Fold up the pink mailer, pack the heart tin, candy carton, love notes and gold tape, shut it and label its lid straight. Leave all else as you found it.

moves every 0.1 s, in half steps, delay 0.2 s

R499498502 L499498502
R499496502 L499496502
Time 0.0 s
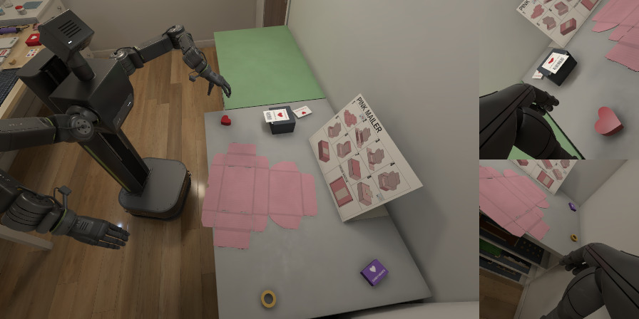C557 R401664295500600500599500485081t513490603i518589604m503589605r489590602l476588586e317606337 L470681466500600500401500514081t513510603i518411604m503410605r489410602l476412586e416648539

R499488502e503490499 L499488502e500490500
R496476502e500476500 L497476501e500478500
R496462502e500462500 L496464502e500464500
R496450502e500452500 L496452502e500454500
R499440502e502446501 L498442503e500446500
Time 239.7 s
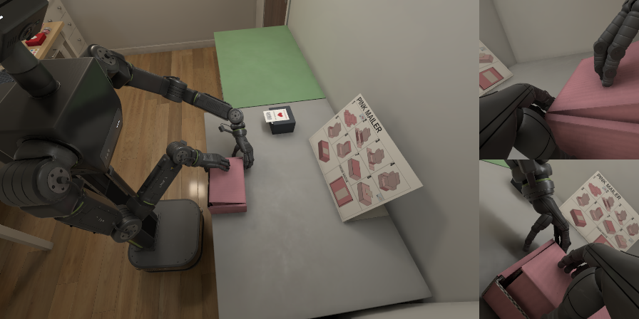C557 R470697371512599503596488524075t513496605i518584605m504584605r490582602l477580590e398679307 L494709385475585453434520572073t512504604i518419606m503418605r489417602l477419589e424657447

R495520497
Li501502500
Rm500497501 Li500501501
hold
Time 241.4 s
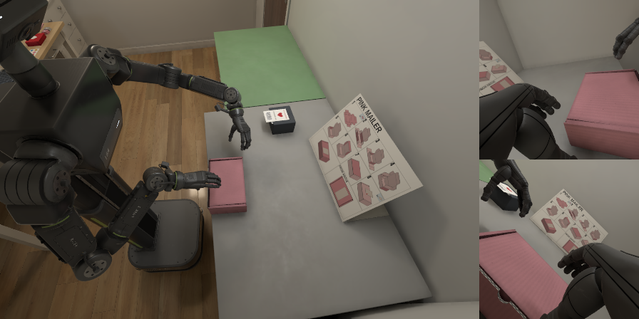C557 R464686345536593509590463522075t512495605i518583605m503583606r490584602l477582589e384676280 L490690399476585454434521572074t512504604i517417605m503418605r489417602l477418589e419650460

R498498492
hold
hold
hold
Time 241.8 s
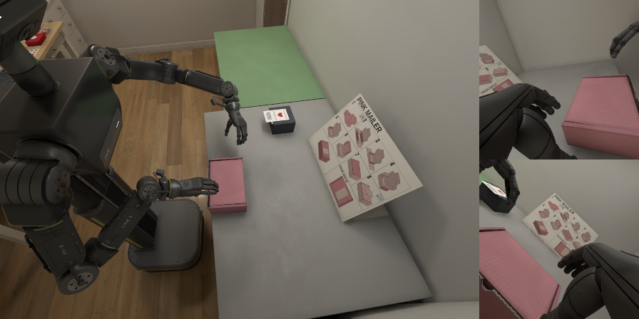C557 R463685340540591511588458522076t512495605i518583605m503584606r490584602l477582589e379672272 L488686402475585454434520573074t512504604i517417605m503418605r489417602l477418589e415647464

L497498498
L497498498
R497500498
hold
hold
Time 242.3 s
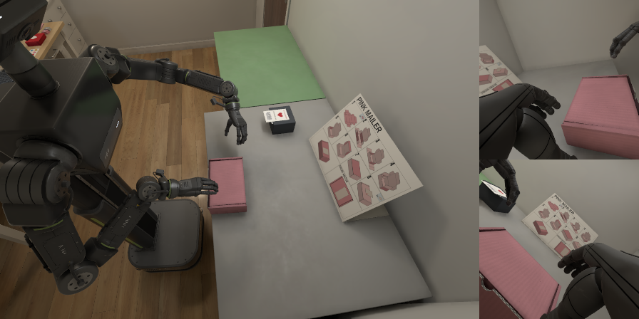C557 R463685339540591510588458522076t512495605i518583605m503584606r490584602l477582589e379672272 L487686402475585454434520573074t512504604i517417605m503418605r489417602l477418589e415647464

hold
hold
B502506504
B504518512
B507530520
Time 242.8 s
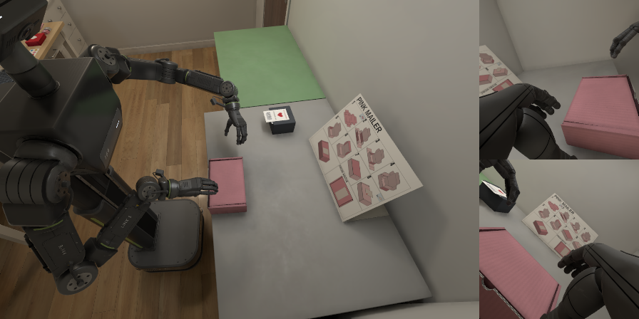C557 R463685340540591511588458522076t512495605i518583605m503584606r490584602l477582589e379672272 L487686402475585454434520573074t512504604i517417605m503418605r489417602l477418589e415647464

L500502512497500501500 B510540527
B511549533
B512555536
B513557538
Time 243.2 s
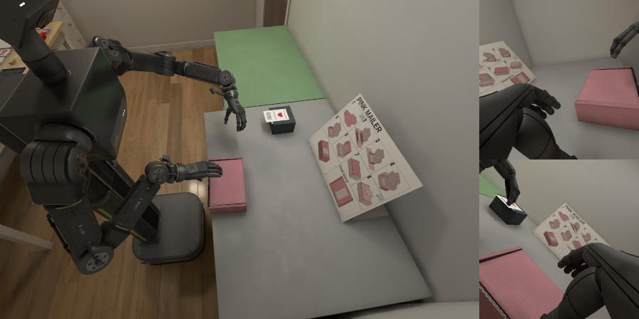C557 R467685361540591513587458528076t512495605i518583605m503584606r490584602l477582589e386672285 L487686424478585452429520568074t512504604i517417605m503418605r489417602l477418589e411647479

B513557539
B512555537
B511549533
B509541527
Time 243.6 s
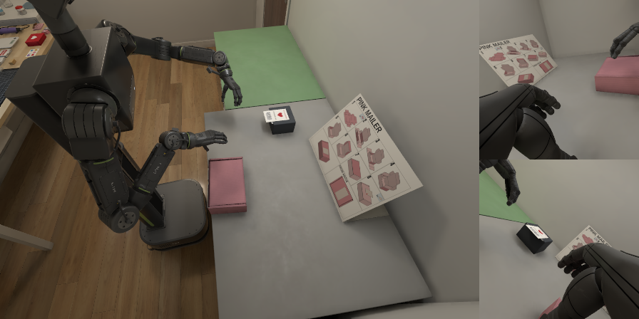C557 R469685398538591518583458538076t512495605i518583605m503584606r490584602l477582589e398672312 L482686463484585449422520559074t512504604i517417605m503418605r489417602l477418589e401647508

B507531521
B505519513
hold
hold
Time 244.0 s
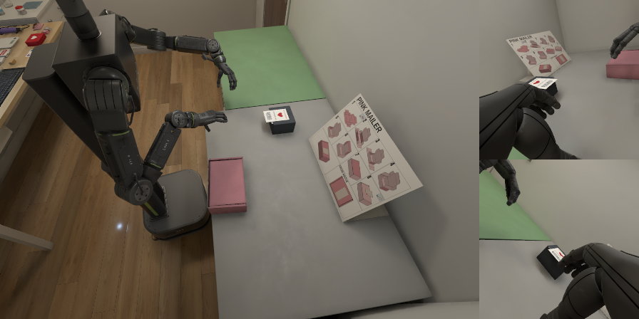C557 R468684423536591520580458544076t512495605i518583605m503584606r490584602l477582589e404672333 L476686489488585448418521553074t512504604i517417605m503418605r489417602l477418589e390647529

hold
hold
hold
hold
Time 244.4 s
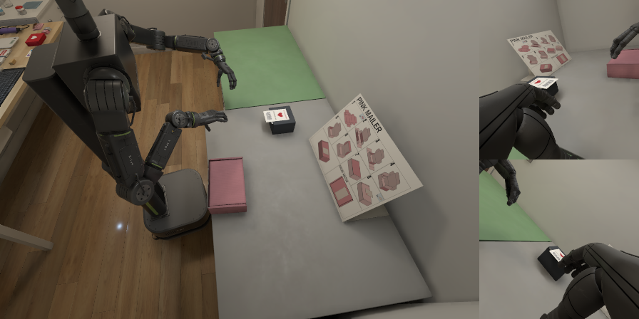C557 R469685422536591521579458544076t512495605i518583605m503584606r490584602l477582589e405672335 L476686488488585449418520553074t512504604i517417605m503418605r489417602l477418589e390647531

hold
hold
R505498499501502498500i500499500l500499501
R538492511502508497500t500504500i500496500m500496500r500496500l500498501
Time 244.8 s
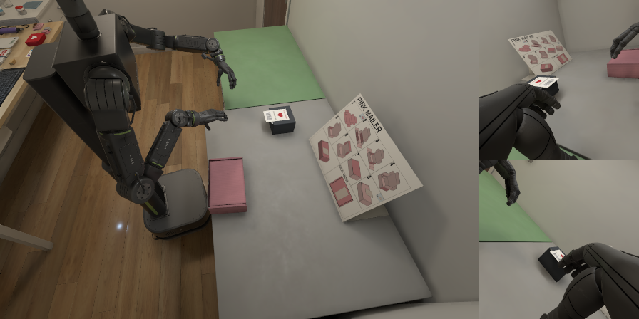C557 R469685423536591521579458544076t512495605i518583605m503584606r490584602l477582589e405672336 L476686490488585448418521553074t512504604i517417605m503418605r489417602l477418589e390647531

R575486527502518492500i500495500r500495500l500496502
R606482538504524489500t500504500i500495500m500496500r500495500
R621480543504526486500t500506500i500495500m500494500r500495500l500496502e564526599
R626478543504526486500t500504500i500495500m500496500r500495500l500496501e569518602
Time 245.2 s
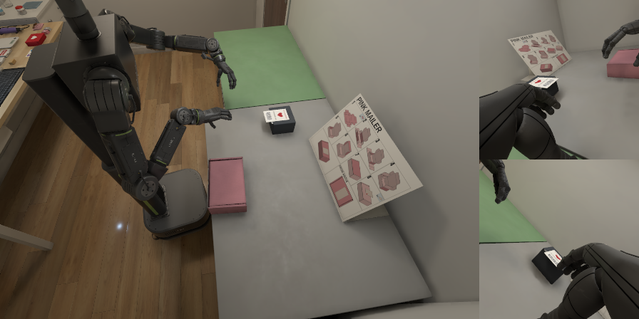C557 R476683426540590519581456539068t513499605i518579605m503580606r490580602l477579590e407674340 L476686489488585448418520553074t512504604i517417605m503418605r489417602l477418589e390647531

R626476546504528486500t500506500i500495500m500494500r500493500l500493501e576510602
R623476544506528487500t500509500i500495500m500494500e593494586
R619478544506528487500t500511500i500493500m500493500r500493500l500495500e609480568
R620476542505528484500t500510500m500490500l500495500e603472569
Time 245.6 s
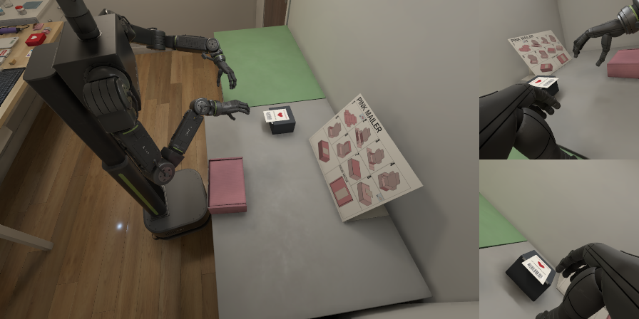C557 R498680433549586514582449525056t513505605i518573605m503574606r490573602l477572592e418678357 L476686489488585448418520553074t512504604i517417605m503418605r489417602l477418589e390647531

R613474540504526486500t500503500i500495500m500495500r500495500l500495500e592468572
R580478530503518490500t500503500i500495500m500494500r500495500l500496500e564474553
Rt500503499i500497500m500499499
Rt501513497i500493499m500496499r500497500
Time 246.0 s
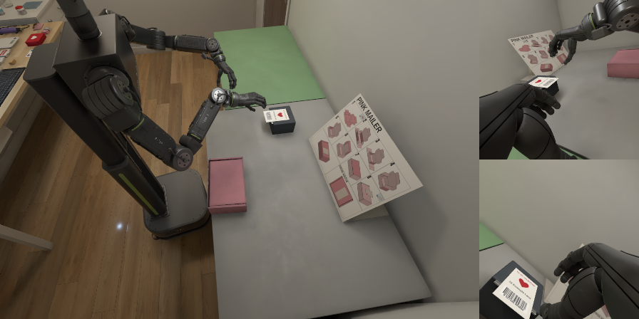C557 R518677441557582508581443511038t513514605i518566605m504565606r490566602l477566592e435674369 L476686489488585448417520553074t512504604i517417605m503418605r489417602l477418589e389647531

Rt500502500i500499500m500498500
R499498497501500498500t500508499i500495500m500496500
Rt499494501i500502500m500501500
Rm500501500
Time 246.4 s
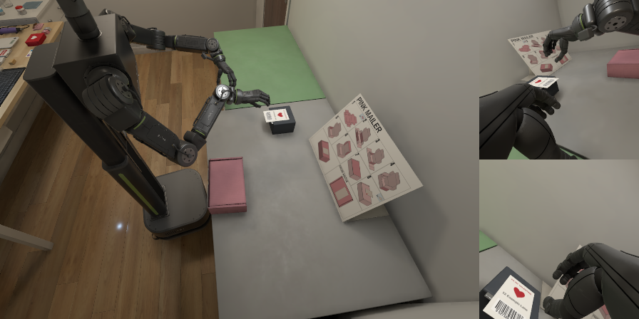C557 R521675442558581507581441509027t513521604i518561605m504562605r490563602l477565592e439672373 L476686489488585448418521553074t512504604i517417605m503418605r489417602l477418589e389647531

R499498497i500503500
hold
hold
R500498496
hold
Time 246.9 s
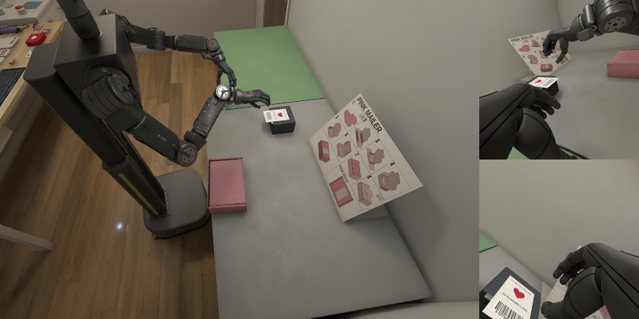C557 R521675442559581507580441509033t512517604i518563605m504562605r490563602l477565592e439672373 L476686489488585448418521553074t512504604i517417605m503418605r489417602l477418589e389647531

hold
hold
hold
R493526500502500485500e500500484
R489556503502500469500e492504479
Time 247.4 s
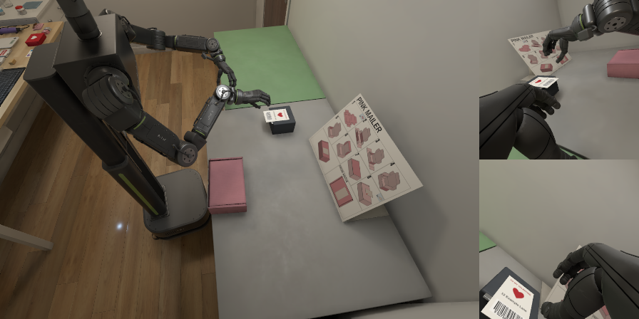C557 R522675442559581507580441509033t512517604i518563605m504562605r490563602l477565592e439672373 L476686489488585448418520553074t512504604i517417605m503418605r489417602l477418589e389647531

R490578505504500458500e483508482
R491584506505498454500e482508499
R495584509506496455500e492504514
R502578508504496458500
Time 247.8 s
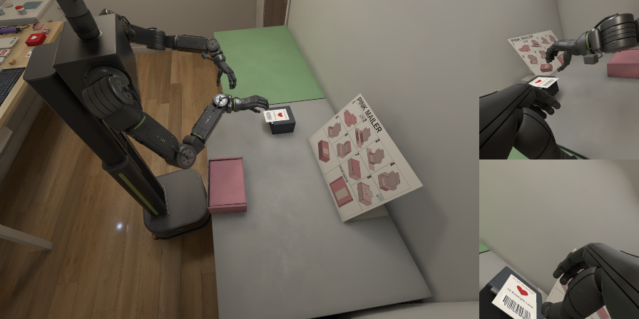C557 R521684443571570507569428507033t512516604i518563605m504562605r490563602l477565592e438673370 L476686489488585448418520553074t512504604i517417605m503418605r489417602l477418589e389647531

R519558507505496465500
R535538505504496474500
R542520504
R541510501
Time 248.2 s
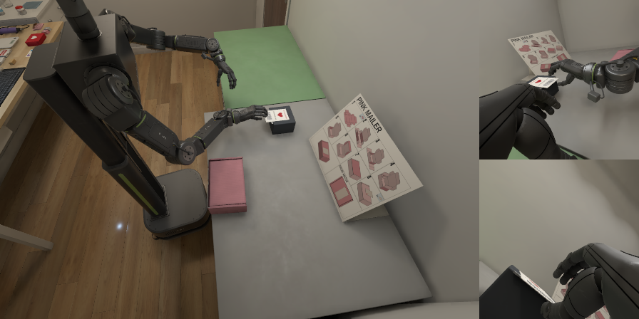C557 R523696444586551510550414506033t512516604i518563605m504562605r490563602l477565592e438673373 L476686489488585448418520553074t512504604i517417605m503418605r489417602l477418589e389647531

R529502499
R515498498500500500500
hold
Rt500503500i500498500m500497500r500497500l500497500
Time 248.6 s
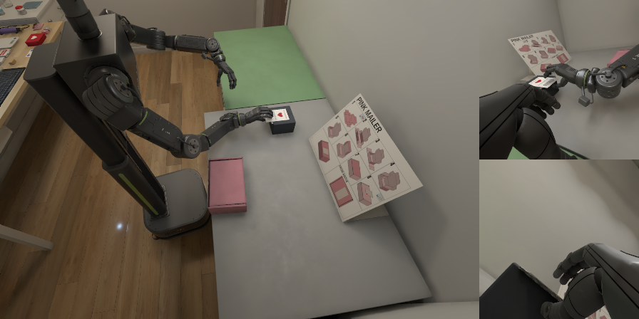C557 R530698445588547512547412506033t512516604i518563605m504562605r490563602l477565592e443670378 L476686489488585448418520553074t512504604i517417605m503418605r489417602l477418589e389647531

Rt500505500i500496500m500495500r500495500l500495500
Ri500496500r500495500l500495500
Rt500501500i500498500m500499500
Rt501507499i500497500m500498500
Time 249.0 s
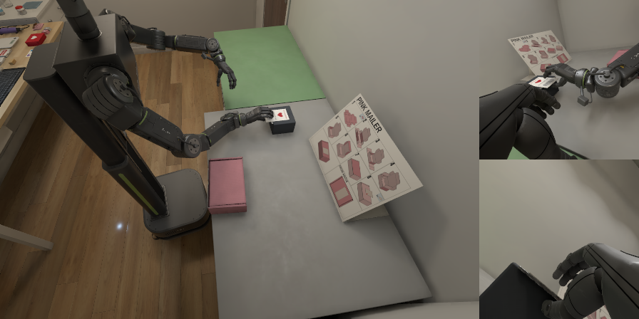C557 R530698445588547511547412506027t512520604i518560605m504559605r490559602l477561592e443670379 L476686489488585448418520553074t512504604i517417605m503418605r489417602l477418589e389647531

Rt500501500i500499500m500499500
Rt501505499i500497500m500498500
Rt500498501i500499500m499500500
Rt500500501i500498500m500498500r500497500l500497500
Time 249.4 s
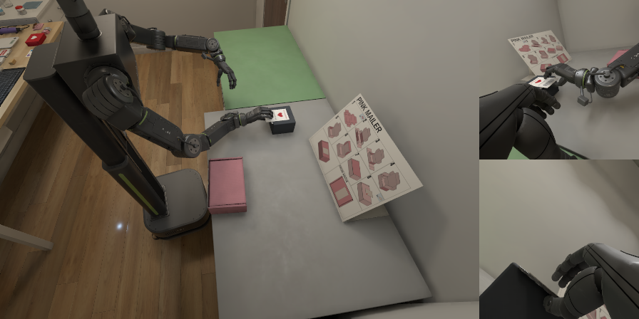C557 R530698445588547511547412506019t513524604i518556605m504556605r490557602l477559592e443670379 L476686489488585448418521553074t512504604i517417605m503418605r489417602l477418589e389647531

Rt500502501i500496500m500495500r500495500l500495500
Rt500504500r500495500l500495500
Rt500502499i500500501m500499500
Rt500509497i500497499m500498499
Rt500501500i500498500m500499500
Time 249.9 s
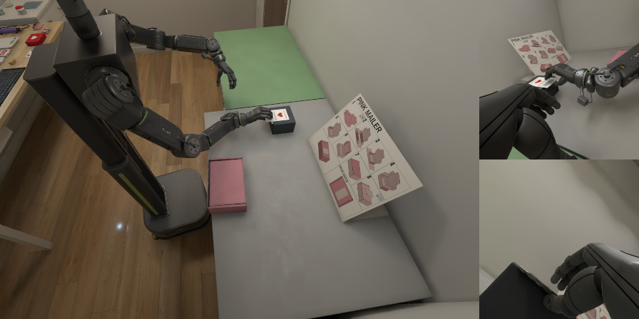C557 R530698445588547511547412506014t513526605i518553605m503552605r490552602l477554592e443670379 L476686489488585448418521553074t512504604i517417605m503418605r489417602l477418589e389647531

Rt500503499i500497499r500495500l500495500
Rt501507498i500495499m500498500
Rt501510497i500494498m500497499l500495500
Rt501507498i500496499r500498500
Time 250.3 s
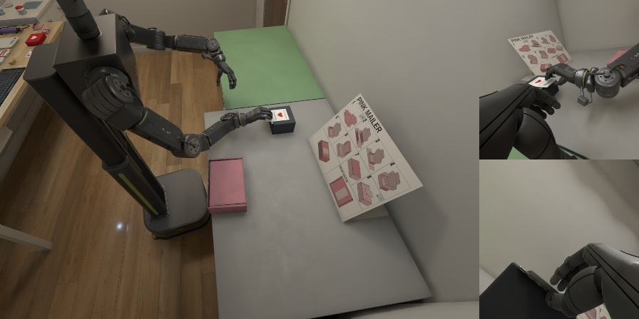C557 R530698445588547511547412506008t513530603i518551605m503551605r490549602l477551592e443670379 L476686489488585448418521553074t512504604i517417605m503418605r489417602l477418589e389647531

Rt500505498i500498499m500498499r500498500l500498500
Rt500506498i500497499m500498499
Rt501507498
Rt501508497i499496499m500498500r500497499
Rt501510496i499495499m500498500l500499500
Rt501512495i499494498m500497499
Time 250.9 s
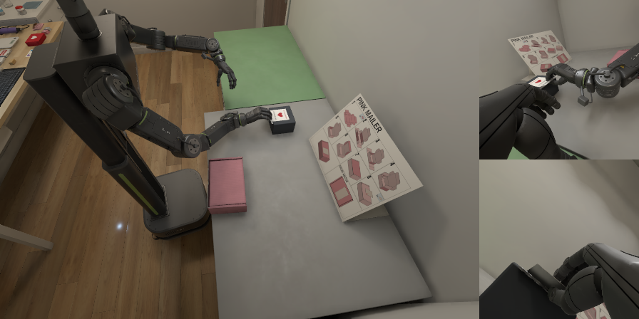C557 R530698445588547511547412506000t513535602i518546604m503547604r490546603l477547592e443670379 L476686489488585448418521553074t512504604i517417605m503418605r489417602l477418589e389647531

Rt501513495i500494498r500497499l500499500
Rt502515494i500494498m500497499l500499500
Rt502516493i500493497
R501490498t502517492i500492497m500496499r501497499l500499500
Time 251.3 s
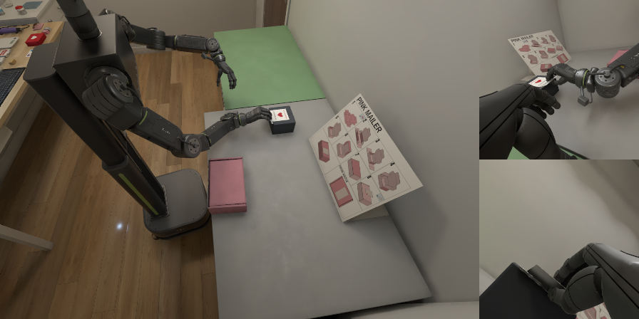C557 R530698445588547511547412506000t513535602i517545604m503546604r489545602l477546592e443670379 L476686489488585448418521553074t512504604i517417605m503418605r489417602l477418589e389647531

R504478498t502518491i500491496m501495498l500499500
R503460499t502520490r501497499l500499500
R500444500502500501500t502523489i499492497r500498499l500499500
R493432500500500504500t502524488i499492497m500497499r500498499
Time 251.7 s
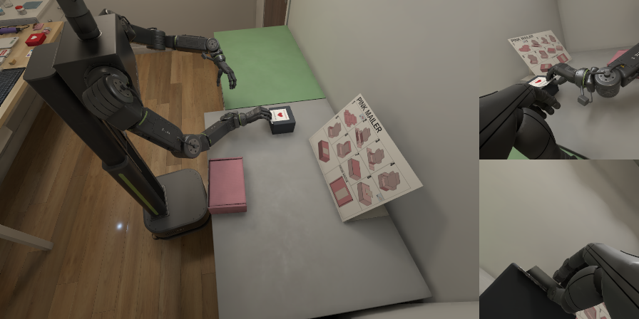C557 R530697445587547511547412506000t514534603i518544604m503544604r490544602l477545592e443670378 L476686489488585448418520553074t512504604i517417605m503418605r489417602l477418589e389647531

R482426499500500507500t503525488i499490496m500496499r500498499l500499500
R473426495499500509500i499486493m500493497l500498500
R464422494498500511500m500491496
R451424492499500513500i498485493
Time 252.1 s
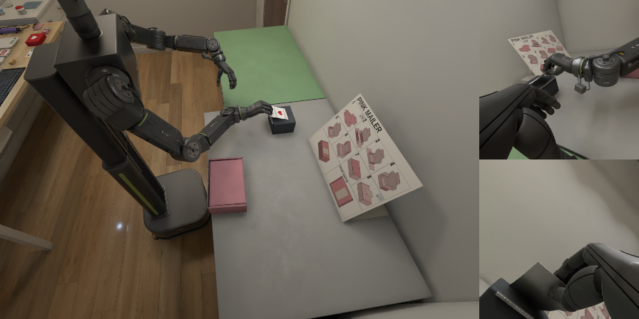C557 R530687445586550511549413506000t514536603i519544604m504545604r490541601l477544592e442671375 L476686489488585448418521553074t512504604i517417605m503418605r489417602l477418589e389647531

R444424487498500515500
R449438488498500511500e484508481
R467460492499500506500
R484482495i499484492
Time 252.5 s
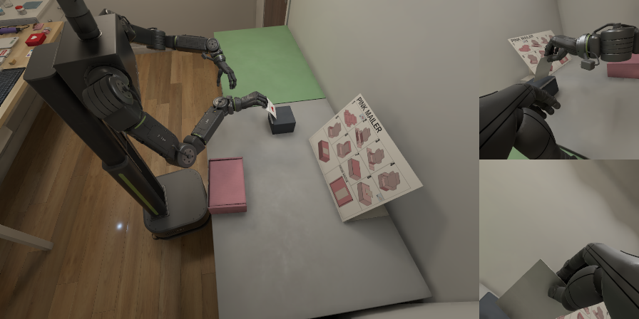C557 R523675444582556511556417507000t514536603i517544605m503543604r490541601l476542592e438673370 L476686489488585448418520553074t512504604i517417605m503418605r489417602l477418589e389647531

hold
hold
hold
hold
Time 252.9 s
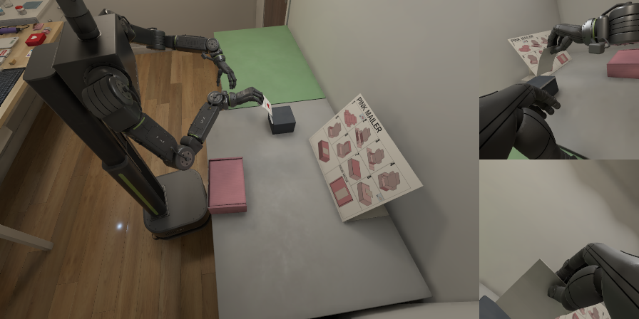C557 R519670444580559510558419507000t514536603i517544605m503543604r490541601l477542592e437674369 L476686489488585448418521553074t512504604i517417605m503418605r489417602l477418589e389647531

Rt502522489i500483491
hold
R498500499
hold
hold
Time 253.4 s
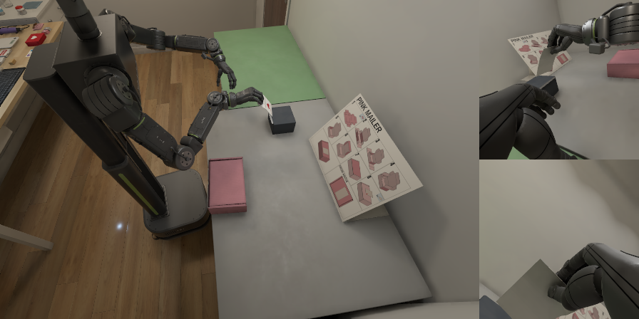C557 R519670444580559510558419507000t514536603i516544604m503543604r490541601l477542592e437674369 L476686489488585448418521553074t512504604i517417605m503418605r489417602l477418589e389647531

hold
B500500499
B499496492
Rt501521489i500483491 B497488478
B495480463
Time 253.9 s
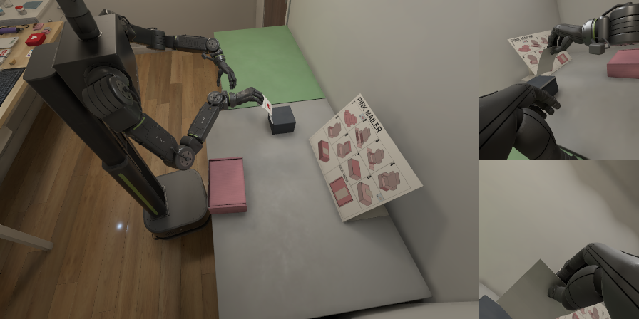C557 R519670443580559510558419507000t514536603i516544604m503543604r490541601l477542592e436674369 L476686489488585448418521553074t512504604i517417605m503418605r489417602l477418589e390647531

B494474450
B492469440
B491466433
B491465431
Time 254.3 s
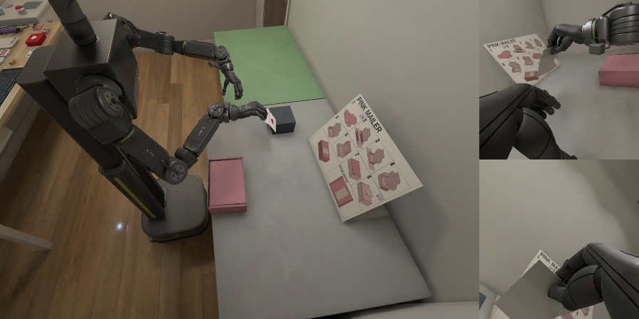C557 R522670415581559500559419500000t514536603i518544604m503543604r490541601l477542592e432674354 L485686466481585450425520563074t512504604i517417605m503418605r489417602l477418589e402647520

B491466433
B492469439
B493474449
R499498502 B495480461
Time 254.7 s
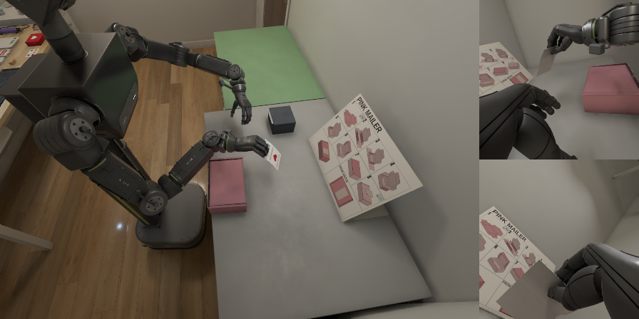C557 R519670368579559483557419488000t514536603i518544604m503543604r490541601l477542592e418674328 L494686425472585455440520577074t512504604i517417605m503418605r489417602l477418589e423647497

B497488475
hold
hold
Rt500520490
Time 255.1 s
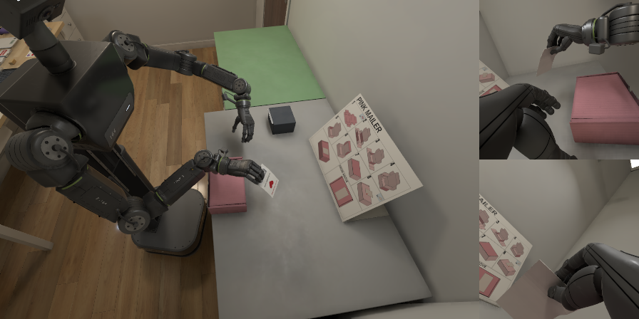C557 R513670345577559475556419481000t514536603i518544604m503543604r490541601l477542592e408674313 L494686404467585459448520583074t512504604i517417605m503418605r489417602l477418589e434647480

hold
hold
R491500495500498500500 L494498491502498497500t500498500i500502500m500501500l500501500
R461502502499488497500 L481496481507494488500r501505500l500502501
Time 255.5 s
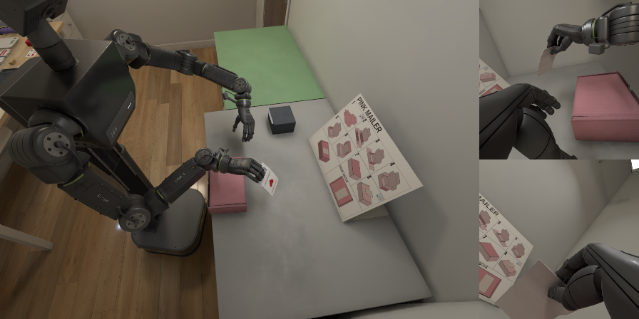C557 R514670347577559475556419482000t513536603i518544604m503543604r490541601l477542592e408674314 L495686406467585458448521583074t512504604i517417605m503418605r489417602l477418589e434647480

R427506512498478496500 L467494466514488476500t500491501i500505501m500503500r501507500l500504502
R407510519496470495500 L455490452518484466500t500497500i500503500r500501500
R400512522496468495500 L448486443518482462500t500493500i500508500m500507500r500504500l500505501
R403514525496466495500e433494436 L447484437518484459500t500496500i500510500m500512500r500505500
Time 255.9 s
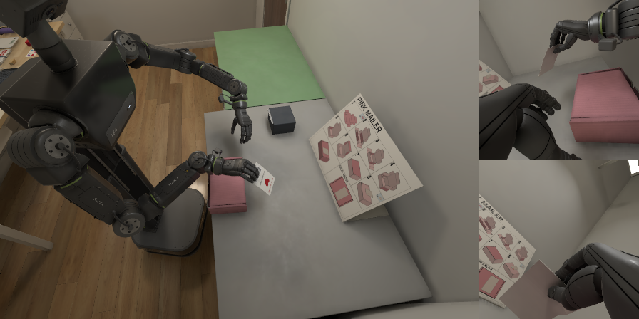C557 R507671348579558481556418487000t513536603i518544604m503543604r490541601l477542592e403674310 L492686403476589462446520582066t513499605i517421606m503420605r490422602l477422591e432646482

R404516528497464493500e438488437 L448486438518484459500t500494500i500511500m500512500r500510500l500506500
R404518528497464493500i499482490m501492495e439482435 L451488438518484459500t500490500i500505500m500511500r500512500l500505500
R406516525496466495500 L456488441516482463500t500491500i500505500m500505500r500505500l500506500
R432510515498476496500 L469488458512486472500t500496500i500504500m500503500r500505500l500505500
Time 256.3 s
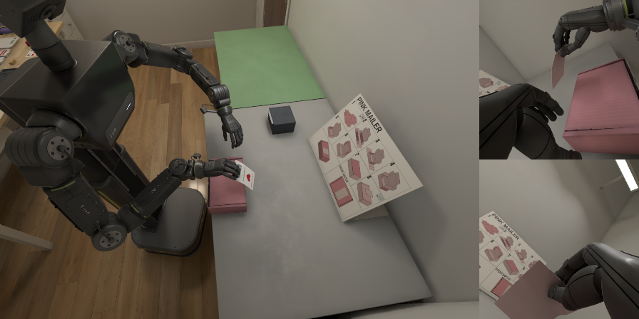C557 R491673353584555495555416500000t513536603i518544604m503543604r490541601l477542592e391674300 L484685393501596472443524579048t513493605i517432605m503432605r490429602l477429592e428646485

R463506508 Lt500497500
R486502503 Lt500494499i500504499m500503499
Lt500499500i500501500m500501500
hold
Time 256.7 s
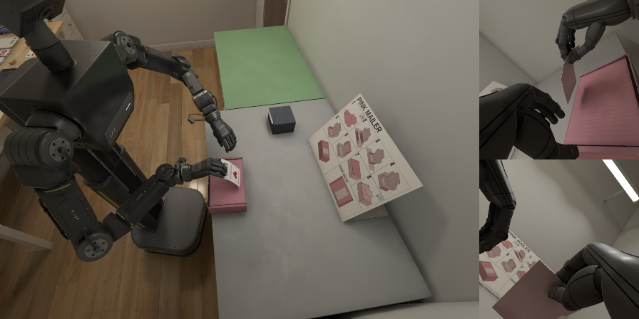C557 R480675355585553505553415508000t513536603i516543604m503542604r490541601l477542592e384671292 L480683387516596479441527576037t513486605i517437605m503436605r490436602l477435591e425653481

Lt500502500
Li500499500
R497502501t500519491i500482490
R497516505
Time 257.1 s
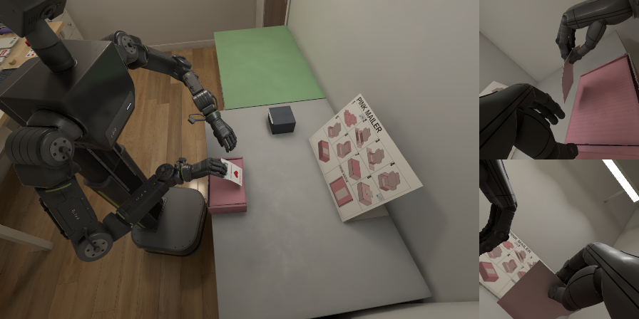C557 R480675356585553506553415508000t513536603i516543604m503542604r490541601l477542592e383671292 L480683387517596479441527576035t512485604i517437605m503437605r490436602l477435591e425653481

R494534510498500499500
R490542513
R487542511
R484538507
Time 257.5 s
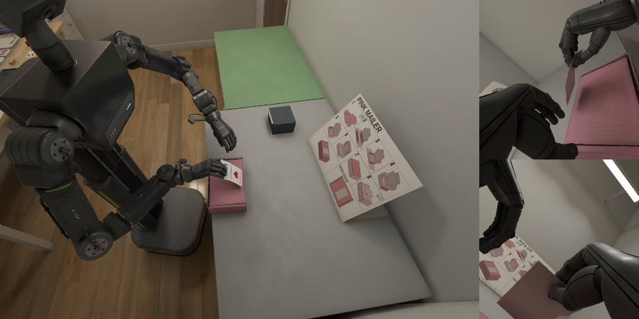C557 R480679357585553505552415509000t513535604i517543604m503542604r490541601l477542592e383672293 L480683387517596479441527576035t512485604i517437605m503437605r490436602l477435591e425653481

R481536500
R479534499
R478532498
R478530501
